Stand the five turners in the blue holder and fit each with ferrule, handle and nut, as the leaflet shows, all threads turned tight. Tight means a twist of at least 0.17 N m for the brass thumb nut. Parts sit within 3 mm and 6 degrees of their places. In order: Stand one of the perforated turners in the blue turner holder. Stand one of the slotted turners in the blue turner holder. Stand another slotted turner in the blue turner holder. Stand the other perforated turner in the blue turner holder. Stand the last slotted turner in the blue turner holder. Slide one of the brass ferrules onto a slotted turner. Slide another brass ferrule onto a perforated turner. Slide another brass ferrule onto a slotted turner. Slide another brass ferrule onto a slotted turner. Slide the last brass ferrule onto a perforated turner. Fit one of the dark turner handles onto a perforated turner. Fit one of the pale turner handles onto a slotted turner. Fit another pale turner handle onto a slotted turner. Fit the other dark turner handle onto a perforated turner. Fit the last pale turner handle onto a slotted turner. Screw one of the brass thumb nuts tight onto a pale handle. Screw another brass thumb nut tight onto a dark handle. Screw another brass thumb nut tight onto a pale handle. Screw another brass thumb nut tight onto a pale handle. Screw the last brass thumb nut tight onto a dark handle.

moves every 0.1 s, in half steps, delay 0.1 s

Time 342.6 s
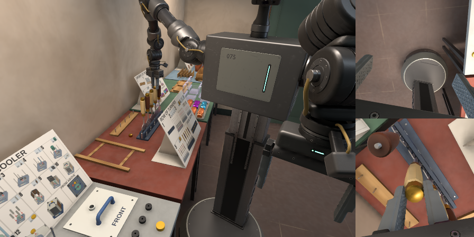C528 R472621584500600501577500437024e471494555 L553571315500600500418500558110e609491341

R502500499500590500500
R502500499500614500500
R500500500500618500500
R500500500500620500500
R500500500500620500500
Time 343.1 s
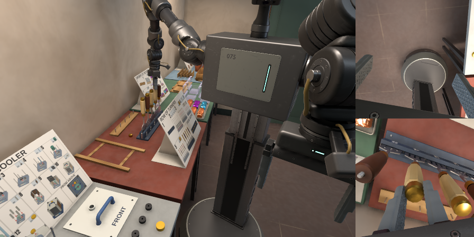C528 R472621584500600500516500401024e475493558 L553571315500600500418500558110e609491341

R500500500500620500500
R500500500500618500500
R500500500500620500500
R500500500500618500500
R500500500500620500500
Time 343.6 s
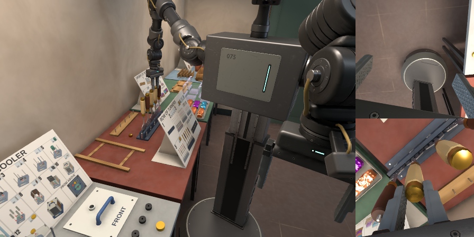C528 R472621584500600500423500437024e482492561 L553571315500600500418500558110e609491341

R500500500501618502500
R500500500501620502500
R500500500500620500500
R500500500500620500500
R500500500500618500500
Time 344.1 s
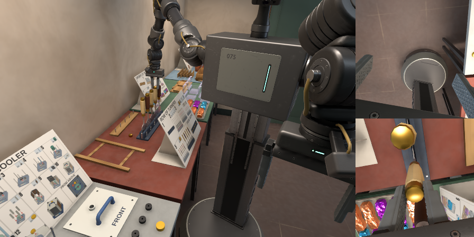C528 R472621584500600500406500535024e488492565 L553571315500600500418500558110e609491341

R500500500500618500500
R500500500501620502500
R500500500501620502500
R500500500500622500500
R500500500498622501500
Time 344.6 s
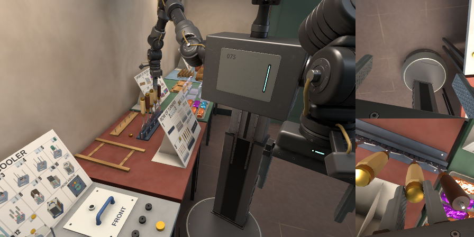C528 R472621584499600501482499598024e495493569 L553571315500600500418500558110e609491341

R500500500500612500500
R500500500500576500500
hold
hold
hold
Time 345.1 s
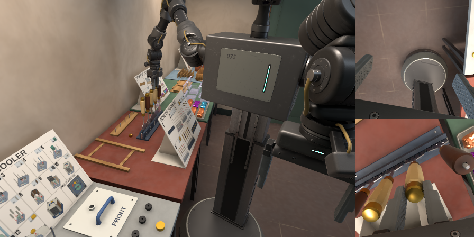C528 R472621584500600500553500584023e499495571 L553571315500600500418500558110e609491341

R500500500500502500516
hold
hold
hold
hold
hold
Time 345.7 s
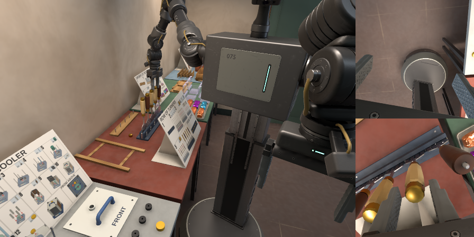C528 R472621584500600500554500584039e499495571 L553571315500600500418500558110e609491341

R500476500500498500500
R491456499500492500500
R463466499503462497500
R430496494502430495500
R408530488501408491500
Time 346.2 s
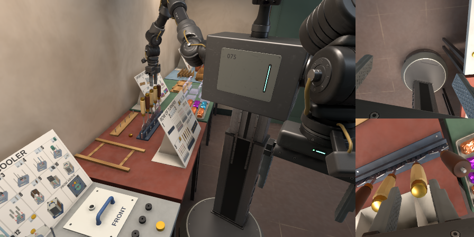C528 R468615584501600501540498592039e498491568 L554571315500600500418500558110e609491342

R400554480499402492500
R409576464498400494500
R425586449497400497500
R441594435496404500500
R450598425494408500500
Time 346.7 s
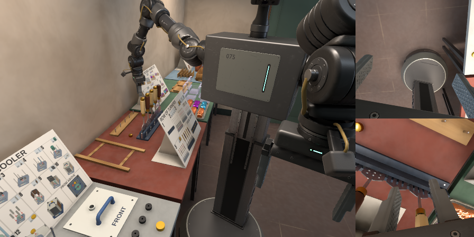C528 R446632575505600502456500590039e473503563 L553571315500600500419500558110e609491341

R459602419494412502500
R465604417496414501500
R474604414497418503500
R482604413497418503500
R490600412498420505500
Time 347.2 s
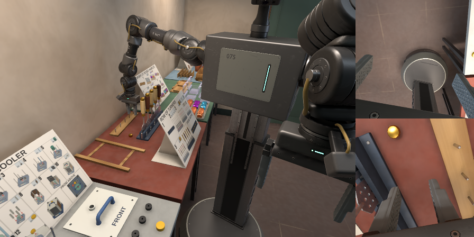C528 R437658554503600500407503536039e454525556 L553571315500600500418500558110e609491341

R494594415498424505500
R497576430500440504500
R499554451499458503500
R499528475499478503500
hold
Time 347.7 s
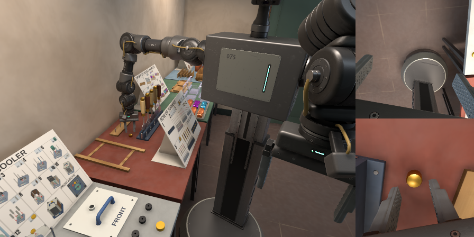C528 R436677537500600500401500483039e446545549 L553571315500600500418500558110e609491342

R502500499
R503498501500500500500
hold
hold
R499510498
R499522498
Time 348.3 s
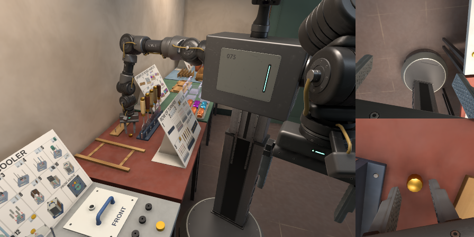C528 R436678537500600499402500481039e446547548 L553571315500600500418500558110e609491341

R502530499
R500530500
R500520500
hold
hold
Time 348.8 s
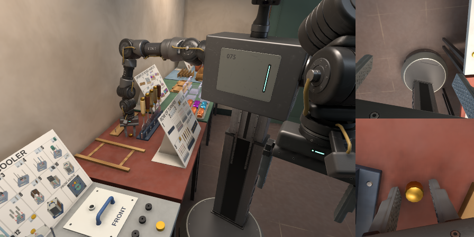C528 R436684537500600499402500482039e444552546 L553571315500600500418500558110e609491341

R502498499500500500461
hold
hold
hold
hold
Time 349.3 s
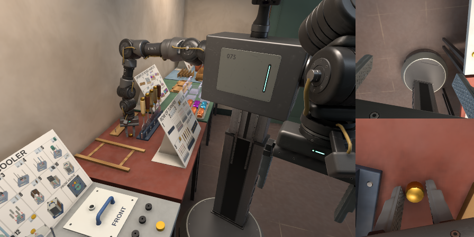C528 R436684537500600499402500482024e444552546 L553571315500600500418500558110e609491341

hold
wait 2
R501476502502498499500
R502450506502492499500
R503418520506472498500
R508398533508448493500
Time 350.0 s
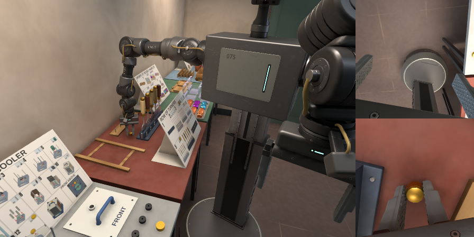C528 R436679537500600500402500480024e445548548 L553571315500600500418500558110e609491342

R511384545509430490500
R515380552510422488500
R519384557510418486500
R524386557508416486500e543396512
R529388560503416486500e550396507
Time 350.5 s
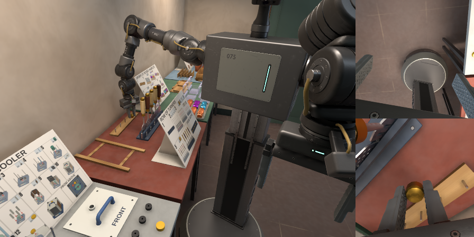C528 R439652548505599510430510429024e453523554 L553571315500600500418500558110e609491341

R537390565501414487500
R545400569500414487500
R551406573498412488500
R555418578493412488500
R560426584491410488500
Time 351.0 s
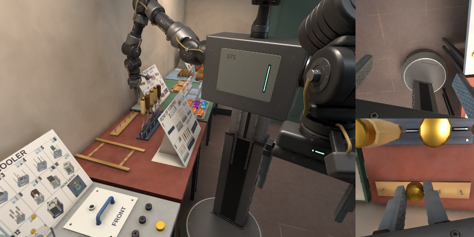C528 R448625564506599515498515401024e466497553 L553571315500600500418500558110e609491342

R564440589488408492500
R564456591487406494500
R564476591487406494500
R563494587487408494500
R561512584488410496500e536526544
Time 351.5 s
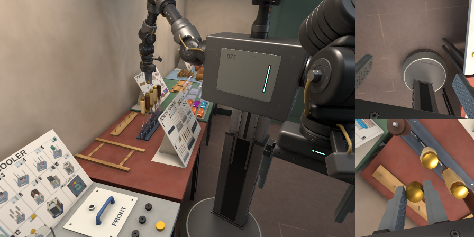C528 R464612587502600509571505430024e482486556 L553571315500600500418500558110e609491342

R557522579489414498500
R547522562491430499500
R535518542494450500500
R519510521498472501500
hold
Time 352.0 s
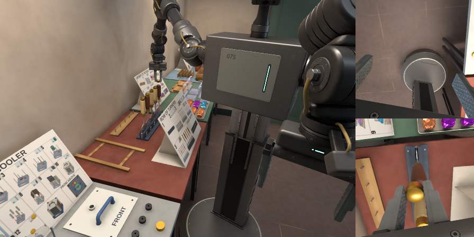C528 R477616604500600500599500488024e488494566 L553571315500600500418500558110e609491342

hold
hold
R501500502
R500500496
R497500482
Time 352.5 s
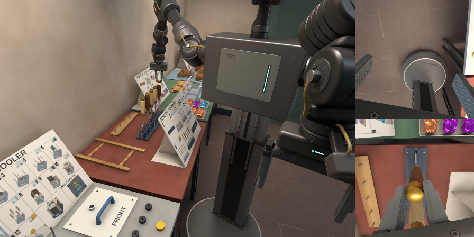C528 R478616605500600501600500492024e488494567 L553571315500600500418500558110e609491342

R497502475
R499504479
R498506488
R499506496
R500510500
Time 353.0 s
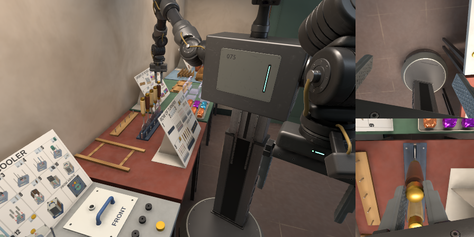C528 R477617601500600501600500492024e487494565 L553571315500600500418500558110e609491342

R502514499
R502512499502524499500
R502506499502570499500
R502502499500606500500
R502502499500620500500
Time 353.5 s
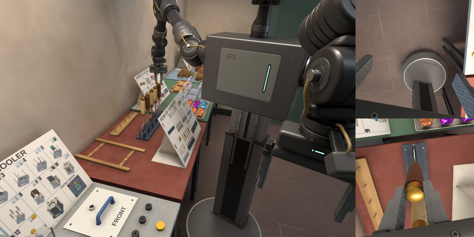C528 R477619601501600501596500473024e488495567 L553571315500600500418500558110e609491342

R502502499500622500500
R499502498500620500500e542506521
R499502498500622500500
R499502498500622500500
R501502497501620502500
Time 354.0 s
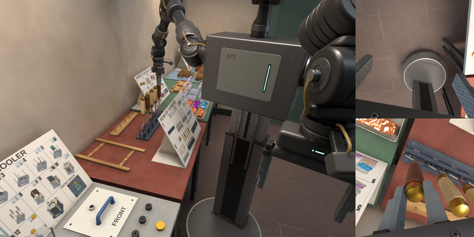C528 R478620600502600500524500403024e498496571 L553571315500600500418500558110e609491341

R499502498501620502500
R499502498500620500500
R500502500500620500500
R500502500500622500500e526512512
R498502501500622500500e515510507
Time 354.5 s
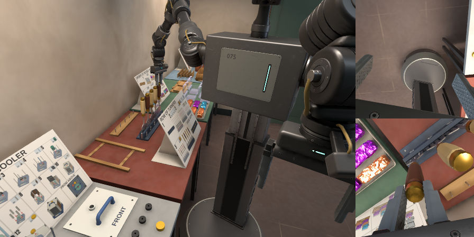C528 R478620600501600499427500431024e507498575 L553571315500600500418500558110e609491341

R498502501500620500500e503502501
R498502501500620500500e497500499
R498502501500620500500e496498500
R498502501500620500500e495498498
R500502500500622500500e500500500
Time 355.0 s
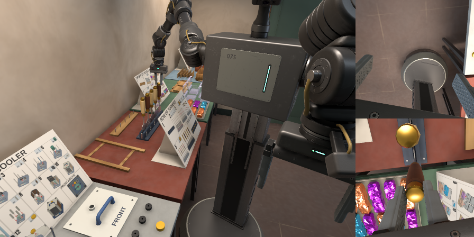C528 R477620600500600499404500529024e508499576 L553571315500600500418500558110e609491342

R500502500500622500500e497500499
R501502502500622500500e503500501
R501502502500620500500e497500499
R499502503500620500500e496500500
R500502500500620500500e497500499
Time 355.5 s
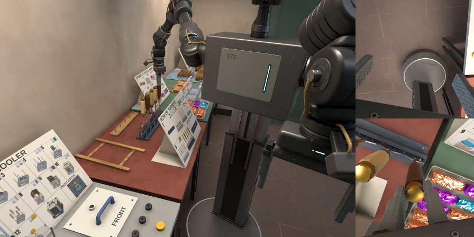C528 R477620600499600500479500598024e508499576 L553571315500600500418500558110e609491342

R501502502500622500500
R501502502500622500500
R501502502500596500500
R500502500500552500500
hold
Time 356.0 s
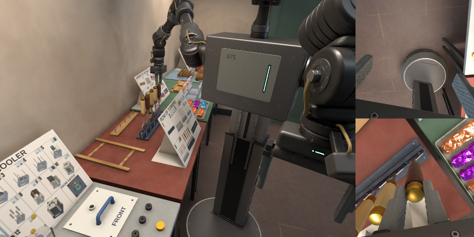C528 R477620600500600501571500570024e512501577 L553571315500600500418500558110e609491342

hold
hold
R500502500500498500510
R501502502500498500507
hold
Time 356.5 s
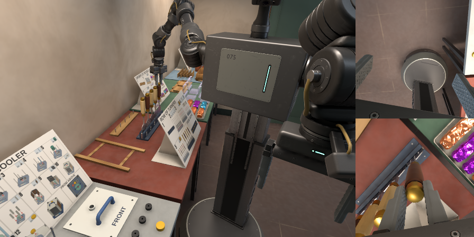C528 R477620600500600501576500565024e512501577 L553571315500600500418500558110e609491342

hold
R500500500500474500500
R500498500500430500500e477486489
R500498500500394500500
R500498500500382500500
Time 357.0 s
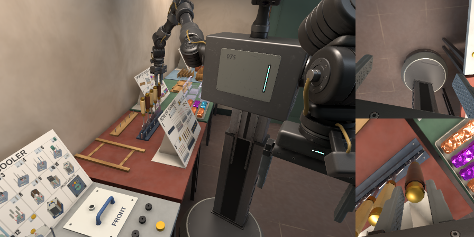C528 R477620601499600501560500580031e510500577 L553571315500600500418500558110e609491342

R499500498500380500500
R502500499502380499500
R502500499502378499500
R500500500500378500500
R500500500499378498500
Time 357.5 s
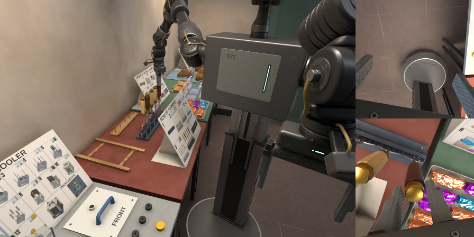C528 R477620601499600501462499592031e502497573 L553571315500600500418500558110e609491342

R500500500502378499500
R500498500502380499500
R502498499500380500500e459496483
R502500499500380500500
R502500499500380500500
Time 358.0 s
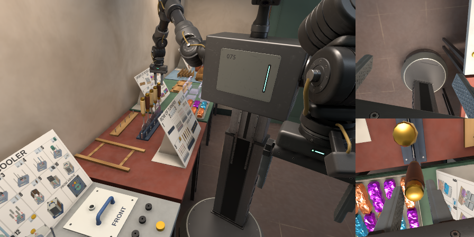C528 R477620600500600500401500511031e493495569 L553571315500600500418500558110e609491342

R500500500500380500500
R500500500500380500500
R500500500500378500500
R500500500500380500500
R500498500502380499500
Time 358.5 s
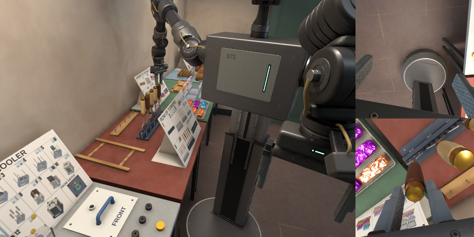C528 R477620600500600500442500419031e483496565 L553571315500600500418500558110e609491342

R500500500500380500500
R503500501500382500500e475508490
R502500499500380500500e487504494
R502500499500380500500e499498498
R500500500500380500500e497502499
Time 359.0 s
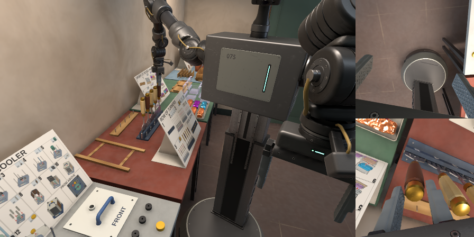C528 R478620600500600500542500409031e476498562 L553571315500600500418500558110e609491341

R500498500500380500500e500500500
R500498500499380498500e495502498
R500500500499404498469
R502500499500450500500
R500500500
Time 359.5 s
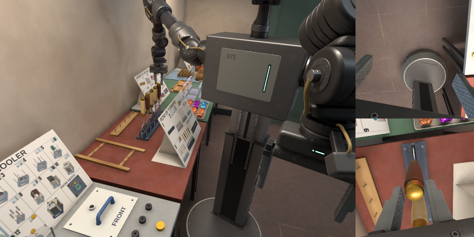C528 R478620600501600500599499486031e475498561 L553571315500600500418500558110e609491342

hold
R500500500500526500500
R500500500500570500500
R500500500500606500500
R501500502500620500500
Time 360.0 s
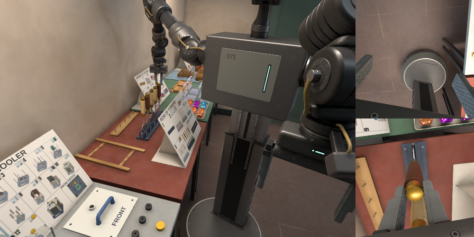C528 R478620600500600500596500472024e476498562 L553571315500600500418500558110e609491342

R500500500501620502500
R500500500500620500500
R500500500500622500500
R500500500500620500500
R500500500502620499500
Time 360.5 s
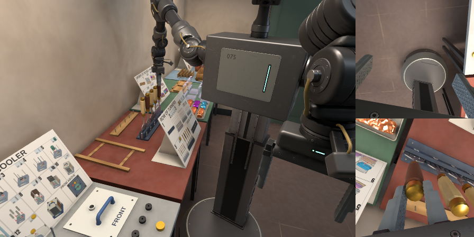C528 R478620600500600499524499403024e485496566 L553571315500600500418500558110e609491342

R500500500502620499500
R500500500500620500500
R503500501500620500500
R500500500500620500500
R500500500500622500500
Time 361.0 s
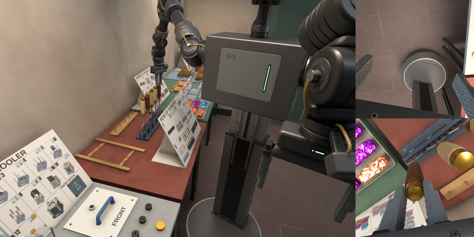C528 R478620600500600499427499431024e495495570 L553571315500600500418500558110e609491342

R500500500502622499500
R500500500500620500500
R500500500500620500500
R500500500500620500500
R500500500500620500500
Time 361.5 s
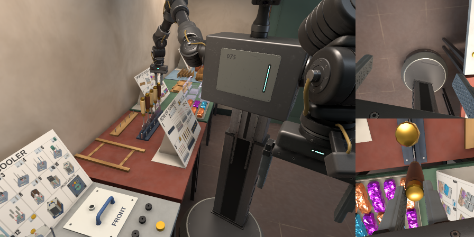C528 R477620600500600500405500530024e504497574 L553571315500600500418500558110e609491342

R500500500500620500500e515506507
R500500500500620500500
R500500500500620500500e500500500
R500500500500620500500e497500499
R502500499500620500500e495498498
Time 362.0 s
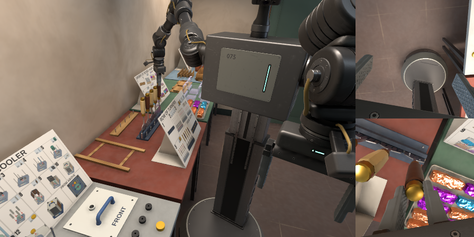C528 R477620600500600500479500598024e509499576 L553571315500600500418500558110e609491341

R500500500500622500500
R500500500500622500500e521510509
R501500502500594500500
R503500501500550500500
hold
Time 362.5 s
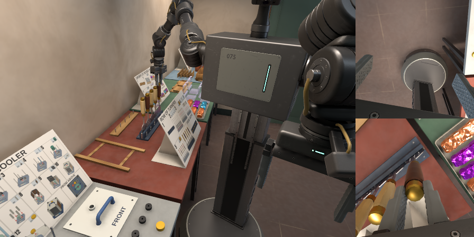C528 R477620600500600500571500570024e511501577 L553571315500600500418500558110e609491341

hold
R500500500
R500500500500500500510
R500500500500500500507
hold
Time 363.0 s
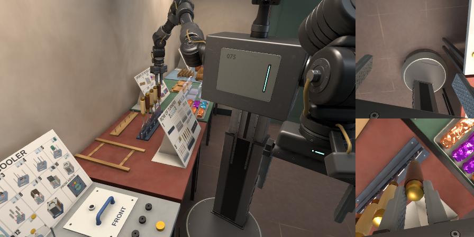C528 R478620600500600500576500565026e512501577 L553571315500600500418500558110e609491341

hold
R500500500500492500500
R500500500500454500500
R500500500500410500500
R500500500500384500500
